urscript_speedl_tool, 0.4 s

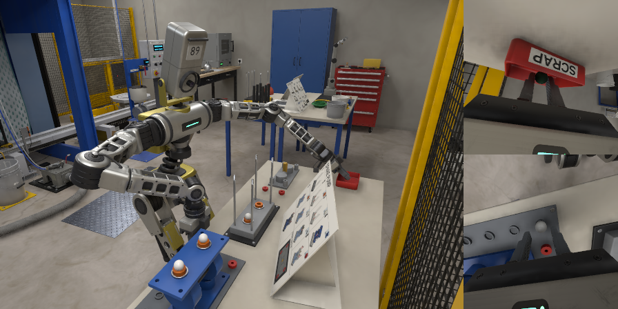R -122 647 778, 0 100 0, 45 0 89, 40. L 563 657 1284, 73 67 -14, 19 0 98, 23. Base. Camera 696, 0 39 92, 100 1 0

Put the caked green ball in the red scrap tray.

speedl(in_tool([0.002, 0.000, 0.046, 0.00, 0.00, 0.00]), a=5) # right
rq_move(163) # right
speedl(in_tool([0.018, -0.003, 0.018, -0.01, 0.00, -0.01]), a=5) # left
rq_move(215) # left
set_base([0.000, 0.000, 0.000])
